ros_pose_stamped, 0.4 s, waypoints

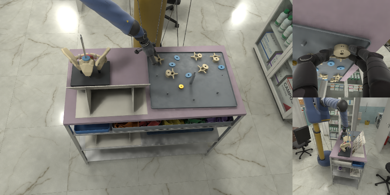R 341 -426 908, 20 35 -92, -87 50 0, 44, tips 0 -34 176, 15 31 178, -15 34 178. Base. Camera 1013 -1221 2159, -34 38 -86, 67 74 6
pose: {position: {x: 0.3408, y: -0.4260, z: 0.9082}, orientation: {x: -0.489, y: 0.848, z: 0.104, w: 0.178}}
gripper: {position: 0.0438}
thumb: {thumb_x: 0.0000, thumb_y: -0.0340, thumb_z: 0.1762}
index: {index_x: 0.0152, index_y: 0.0310, index_z: 0.1779}
middle: {middle_x: -0.0152, middle_y: 0.0337, middle_z: 0.1779}
base: {forward: 0.0000, left: 0.0000, turn_left: 0.000}

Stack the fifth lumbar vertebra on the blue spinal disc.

pose: {position: {x: 0.3415, y: -0.4239, z: 0.9365}, orientation: {x: -0.489, y: 0.848, z: 0.104, w: 0.178}}
gripper: {position: 0.0288}
thumb: {thumb_x: 0.0000, thumb_y: -0.0229, thumb_z: 0.1737}
index: {index_x: 0.0152, index_y: 0.0221, index_z: 0.1758}
middle: {middle_x: -0.0152, middle_y: 0.0244, middle_z: 0.1761}
